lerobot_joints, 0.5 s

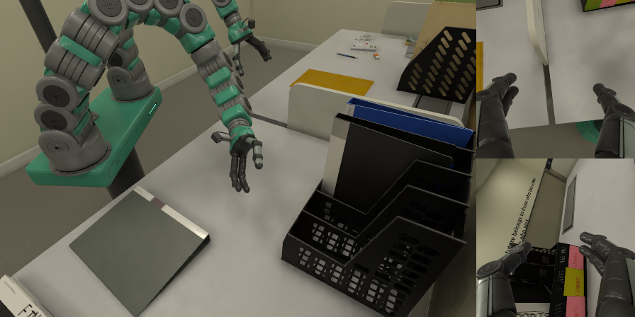R joints -10 15 -20 28 -51 21 -54, 594 -354 177, 24 -95 -19, -45 6 -89, 75, tips 0 -47 145, 12 45 147, -12 45 147. L joints 0 2 8 31 7 8 39, 579 148 253, 45 -28 -85, -63 -77 -8, 120, tips 0 69 146, 12 -68 147, -12 -68 147. Camera 644 -844 645, -12 76 -64, 99 10 -6
{"right_j1.pos": -9.8, "right_j2.pos": 14.6, "right_j3.pos": -20.1, "right_j4.pos": 28.4, "right_j5.pos": -51.1, "right_j6.pos": 21.1, "right_j7.pos": -53.7, "right_grip.pos": 59, "right_thumb_x.pos": 0.0, "right_thumb_y.pos": -46.8, "right_thumb_z.pos": 145.2, "right_index_x.pos": 11.5, "right_index_y.pos": 45.0, "right_index_z.pos": 146.5, "right_middle_x.pos": -11.5, "right_middle_y.pos": 45.4, "right_middle_z.pos": 146.8, "left_j1.pos": -0.2, "left_j2.pos": 1.7, "left_j3.pos": 7.9, "left_j4.pos": 31.0, "left_j5.pos": 6.6, "left_j6.pos": 8.2, "left_j7.pos": 38.8, "left_grip.pos": 95, "left_thumb_x.pos": 0.0, "left_thumb_y.pos": 68.9, "left_thumb_z.pos": 145.5, "left_index_x.pos": 11.5, "left_index_y.pos": -67.9, "left_index_z.pos": 146.6, "left_middle_x.pos": -11.5, "left_middle_y.pos": -67.8, "left_middle_z.pos": 146.7}

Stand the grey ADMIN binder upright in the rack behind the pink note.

{"right_j1.pos": -5.1, "right_j2.pos": 12.2, "right_j3.pos": -16.9, "right_j4.pos": 29.7, "right_j5.pos": -36.4, "right_j6.pos": 20.2, "right_j7.pos": -27.0, "right_grip.pos": 66, "right_thumb_x.pos": 0.0, "right_thumb_y.pos": -49.7, "right_thumb_z.pos": 145.2, "right_index_x.pos": 11.5, "right_index_y.pos": 49.0, "right_index_z.pos": 146.6, "right_middle_x.pos": -11.5, "right_middle_y.pos": 48.4, "right_middle_z.pos": 146.8, "left_j1.pos": -0.2, "left_j2.pos": 1.7, "left_j3.pos": 7.9, "left_j4.pos": 31.0, "left_j5.pos": 6.7, "left_j6.pos": 8.2, "left_j7.pos": 38.8, "left_grip.pos": 95, "left_thumb_x.pos": 0.0, "left_thumb_y.pos": 68.1, "left_thumb_z.pos": 146.0, "left_index_x.pos": 11.5, "left_index_y.pos": -67.6, "left_index_z.pos": 146.7, "left_middle_x.pos": -11.5, "left_middle_y.pos": -67.6, "left_middle_z.pos": 146.7}
